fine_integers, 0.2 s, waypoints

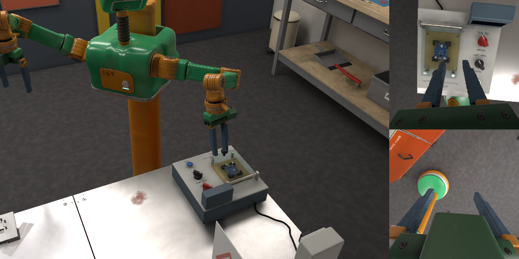R 346 -251 284, 0 0 -100, 0 -100 0, 80. L 284 440 166, 16 21 -97, 82 -57 2, 33. Camera 1234 626 986, -76 -22 -61, -31 95 4
34632,-25132,28389,31404,-4,-11,8000,28374,43996,16607,-26655,-14030,-3646,3266

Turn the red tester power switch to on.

34607,-25135,28395,31416,-3,-14,8000,30838,43869,16548,-26280,-15355,-2997,3266
